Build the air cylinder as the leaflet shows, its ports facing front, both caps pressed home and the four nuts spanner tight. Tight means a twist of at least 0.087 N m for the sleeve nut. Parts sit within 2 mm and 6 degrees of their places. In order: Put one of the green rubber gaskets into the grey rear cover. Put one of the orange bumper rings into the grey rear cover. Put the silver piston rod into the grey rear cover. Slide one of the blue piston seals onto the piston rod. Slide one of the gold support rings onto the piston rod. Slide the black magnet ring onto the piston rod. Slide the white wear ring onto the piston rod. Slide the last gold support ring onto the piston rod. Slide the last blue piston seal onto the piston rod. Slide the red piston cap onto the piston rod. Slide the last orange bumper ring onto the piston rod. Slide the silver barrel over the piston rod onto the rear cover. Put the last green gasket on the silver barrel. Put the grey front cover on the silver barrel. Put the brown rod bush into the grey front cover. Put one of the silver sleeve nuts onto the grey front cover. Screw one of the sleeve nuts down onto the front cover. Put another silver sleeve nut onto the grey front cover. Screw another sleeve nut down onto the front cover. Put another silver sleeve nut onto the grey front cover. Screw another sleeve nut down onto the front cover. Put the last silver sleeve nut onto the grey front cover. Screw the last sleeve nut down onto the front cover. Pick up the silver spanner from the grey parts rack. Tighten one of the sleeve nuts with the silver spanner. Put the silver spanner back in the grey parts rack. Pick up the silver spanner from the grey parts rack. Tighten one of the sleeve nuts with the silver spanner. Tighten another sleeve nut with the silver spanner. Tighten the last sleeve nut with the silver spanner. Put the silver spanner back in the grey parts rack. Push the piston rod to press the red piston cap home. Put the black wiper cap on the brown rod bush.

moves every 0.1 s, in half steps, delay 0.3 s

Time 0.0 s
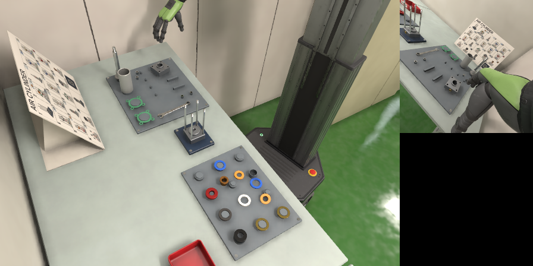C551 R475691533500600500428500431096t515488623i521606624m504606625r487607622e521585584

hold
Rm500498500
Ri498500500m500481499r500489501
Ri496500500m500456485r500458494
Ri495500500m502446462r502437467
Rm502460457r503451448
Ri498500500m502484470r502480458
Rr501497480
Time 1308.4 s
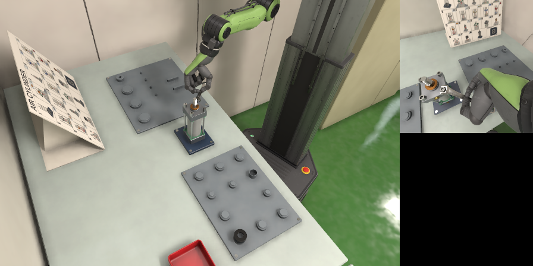C551 R506690444528583451410540517000t519537606i520554608m507545565r490542557e562650520

R499498507503500500500
R500498508
R499498507
R499500507501500501500
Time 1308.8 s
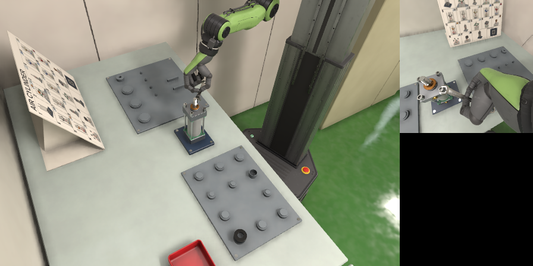C551 R505690445528584453410540517000t519537606i520554608m507545565r490542557e562650520

R499500507
R500500506503500500500
hold
hold
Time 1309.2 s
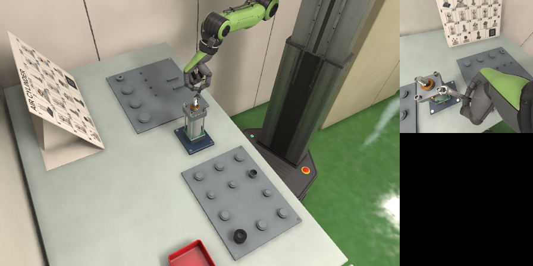C551 R505689447528584454410539517000t519537606i520554608m507545565r490542557e562650522

hold
hold
R497500503500496503500
R495500506502494504500
R492500509503490505500
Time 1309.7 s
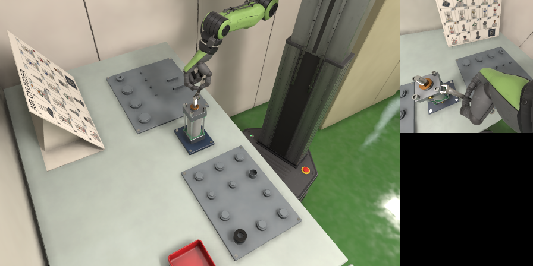C551 R505689447528585455410540518000t519537606i520554608m507545565r490542557e561650521

R489502509505486510500
R486502509503484511500
R485502511505484512500
R482502511505484512500
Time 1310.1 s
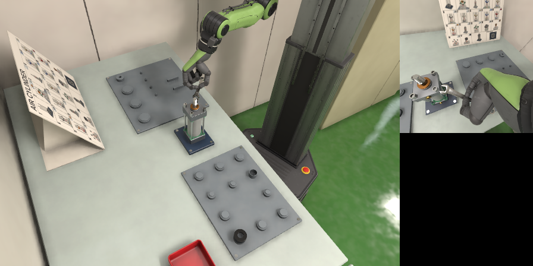C551 R504690449528586458408536514000t519537606i520554608m507545565r490542557e561650523

R481502510505484512500
R478506510506484514500
R477510511508484512500
R474516514509484511500
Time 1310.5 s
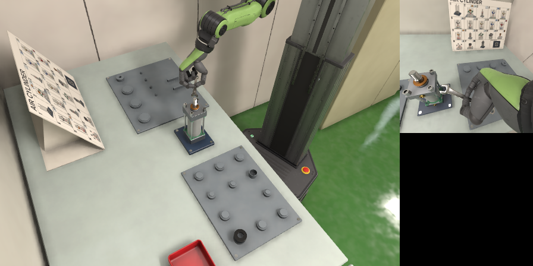C551 R500690451524591465404526502000t519537606i520554608m507545565r490542557e559649526

R474520514509484511500
R474526517510486509500
R475528518510486509500
R475530515510486509500
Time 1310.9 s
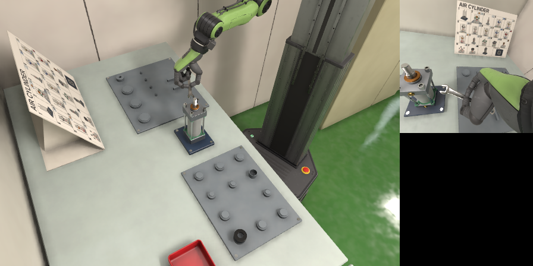C551 R494694454520594473402518492000t519537606i520554608m507545565r490542557e555649527

R475530515510486509500
R474530514509486508500
R477530514509486508500
R477530511509486508500
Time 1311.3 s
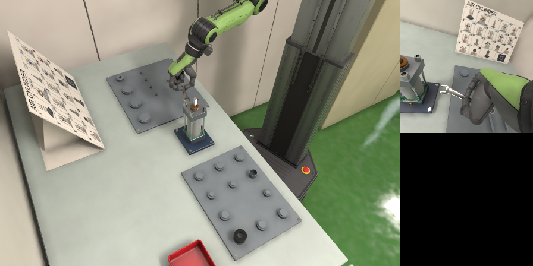C551 R489700458517597482402513483000t519537606i520554608m507545565r490542557e552648528

R477532511509486508500
R478534510509486508500
R479536508509484508500
R482534505509482508500
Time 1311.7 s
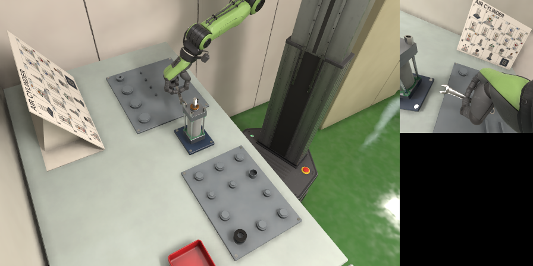C551 R484707461513599490404510473000t519537606i520554608m507545565r490542557e549648528

R483532504508482510500
R486528504506482508500
R489524503506484508500
R490518502505488507500
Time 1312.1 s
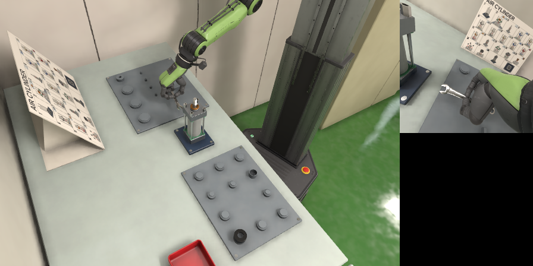C551 R480715462508600497408506462000t519537606i520554608m507545565r490542557e547647526

R493512502503492505500
R497506500
hold
R500500500500500500500
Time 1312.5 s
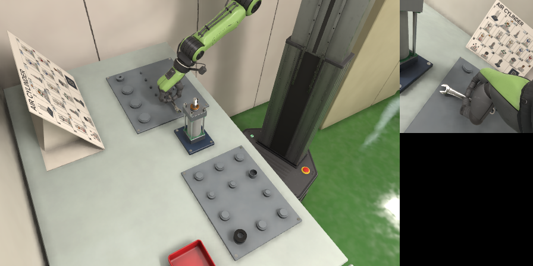C551 R478719463503600501412504453000t519537606i520554608m507545565r490542557e546647524

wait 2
R501502501
R501506501
R503508500500498500500
R501508499
R500506500
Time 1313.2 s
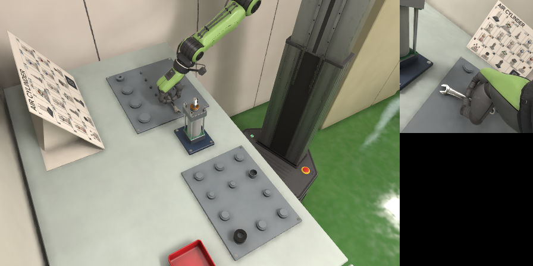C551 R477719463503600501412503453000t519537606i520554608m507545565r490542557e546647524

R500506500t500503498
R500506500t500501500i500499500
Rt500499500i500501500
Rt500498500i500502500
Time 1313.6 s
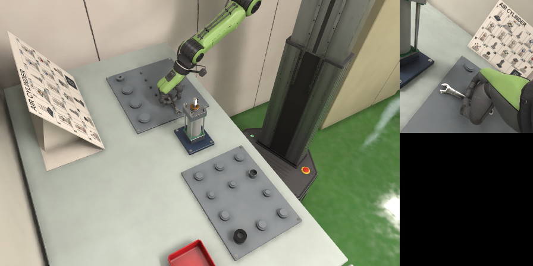C551 R478721463503600502412503452000t519537606i520554608m507545565r490542557e546647524

R500500500t500496500i500504500
Rt500495501i500505500
Rt499498500i499505500m500499504r500499504
Ri499504500m500500506r500499505
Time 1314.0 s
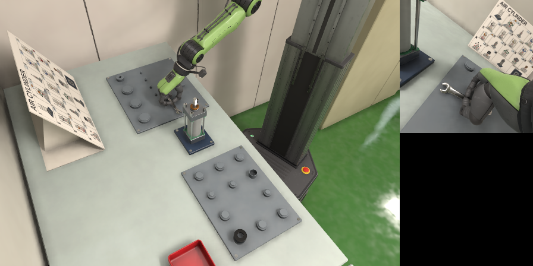C551 R478722463503600502412503452000t519535606i519556608m507545565r490542557e546647523

Rt499498499i499505500m500500506r500499506
Rt499496500i499505500m500500505r500499504
Rr500499503
Rm500499502
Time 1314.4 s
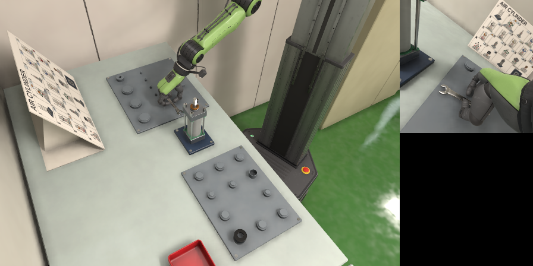C551 R478722463503600501412503452005t518532607i519561608m507544568r490541561e546647523

Rt500499500r500500501
hold
R500502500
hold
hold
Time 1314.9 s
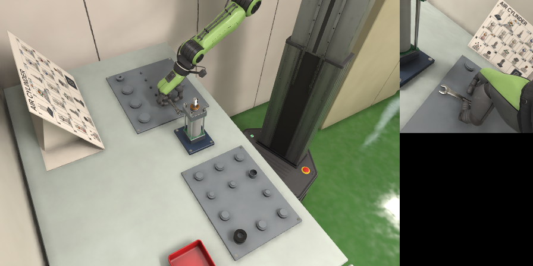C551 R478722463503600501412503452011t517528606i518566608m507543574r490540566e546647523

hold
R501500499501496501500
R503500500506492503500
R504500501506490503500
R504500501504490504500
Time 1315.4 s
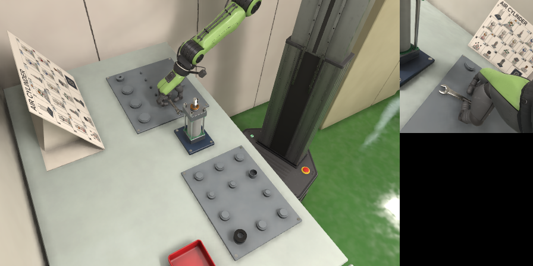C551 R478722463503600502412503452011t517528606i518566608m507543574r490540566e546647523

R504502501503492503500
R503502500503494503500
hold
R500504500
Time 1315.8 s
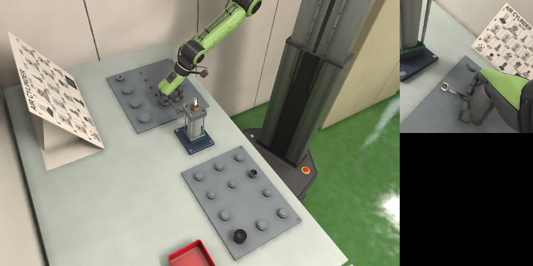C551 R478722463500600505416503446011t517528606i518566608m507543574r490540566e546647523

R500504500
hold
hold
R500502500
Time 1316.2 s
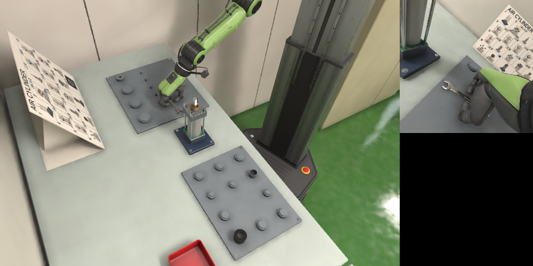C551 R478723463499600506417503444011t517528606i518566608m507543574r490540566e546647523

hold
R501502499
hold
hold
Ri499501500
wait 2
Rt500505500i500496501
hold
Ri501495500
Rt500502500i501495500
Ri501495500
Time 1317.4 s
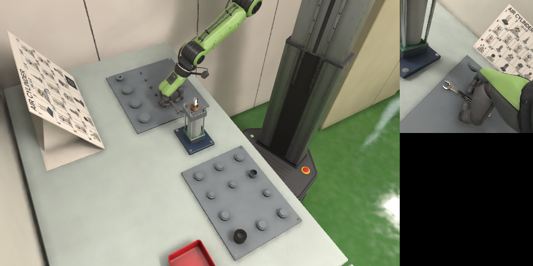C551 R478723463499600506417503444008t517530606i518564608m507543574r490540566e546647523

Rt500501500i500496500
Rt500502500i500496501
Rt500503500i500496501
Rt500501500i500500501
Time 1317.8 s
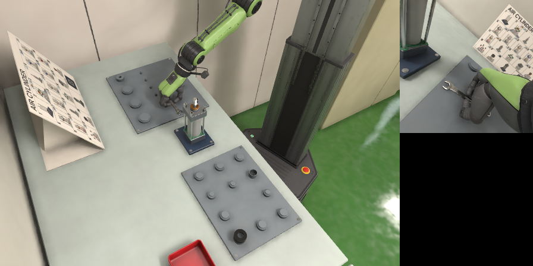C551 R478723463499600506417503444002t518534607i519558607m507543574r490540566e546647523

Rt500501498i500498498
Rt501503497i501497497m500500497r500500497
hold
Rt500504499i500496499m500500497r500500497
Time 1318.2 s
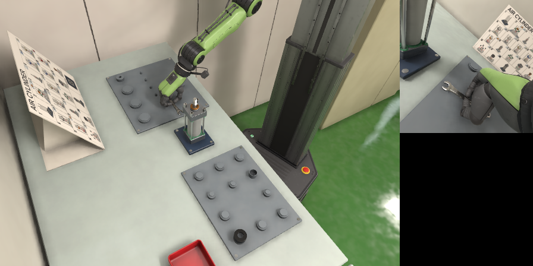C551 R478723463499600506417503444000t517535607i518556609m507543574r490540566e546647523

Rm500500497r500500497
Ri501496499m500500497
Rt500504498m500500497r500500497
hold
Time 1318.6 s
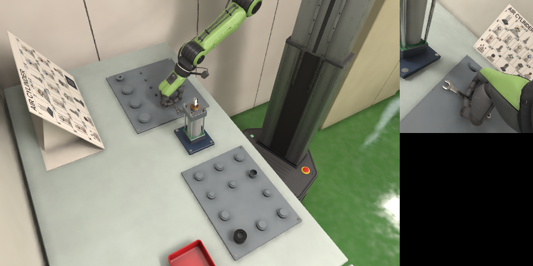C551 R478723463499600506417503444000t518535606i519556608m507543570r490540562e546647523

R500500503m500500497r500501498
R500496503500502500500
R500492503
R499486501i500496498m500501499r500501499
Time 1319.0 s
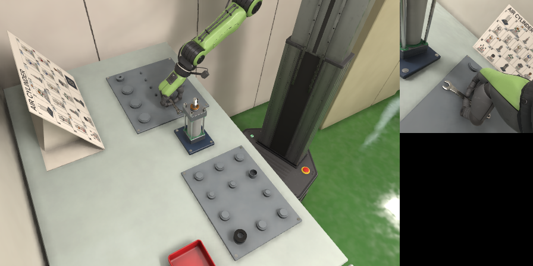C551 R478723463500600506417503444000t518535606i519556608m507543566r490541559e546647523

R499482501
R500480500
R500480500501500501500
R499482499
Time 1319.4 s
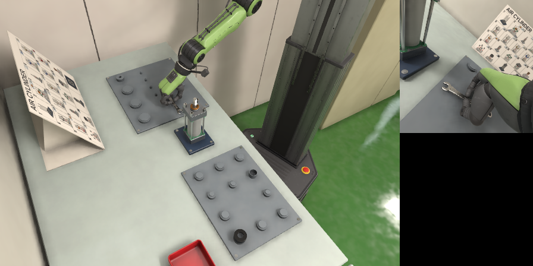C551 R478721464500600506416503445000t518535606i519556608m507544565r490542558e547647524

R499488499
hold
hold
hold
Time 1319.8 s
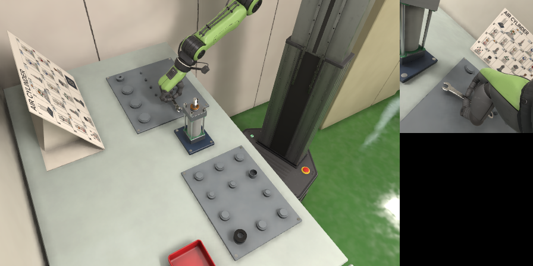C551 R478717464499600507416503445000t518535606i519556608m507544564r490542557e547647526

R501498499
hold
hold
hold
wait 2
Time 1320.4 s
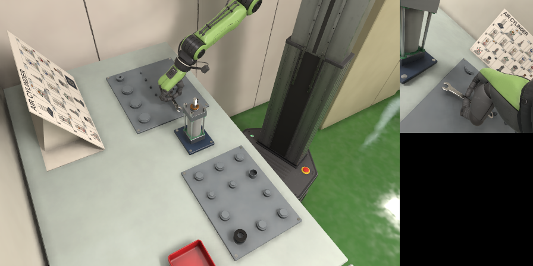C551 R478717464499600507416503445000t518535606i519556608m507544564r490542557e547647526

hold
R500500500
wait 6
Rt500503499i501495497
hold
hold
hold
hold
hold
